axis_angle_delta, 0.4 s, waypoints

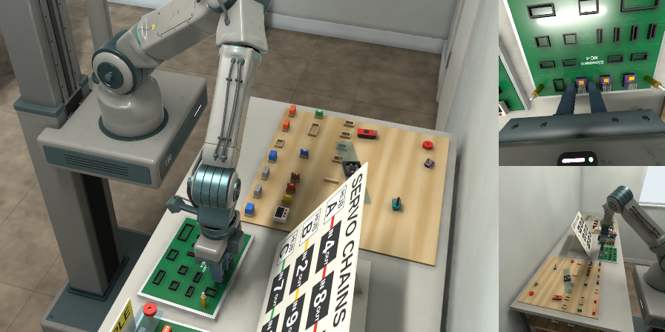R 390 -344 888, 1 0 -100, 7 100 0, 21. Base. Camera 652 -1046 1835, -21 71 -67, 96 28 0

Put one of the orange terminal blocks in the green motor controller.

position: 0.0 0.0 0.2; rotation: 0.31 0.94 0.14 0.3; gripper: 2.6
base: 0.0 0.0 0.0
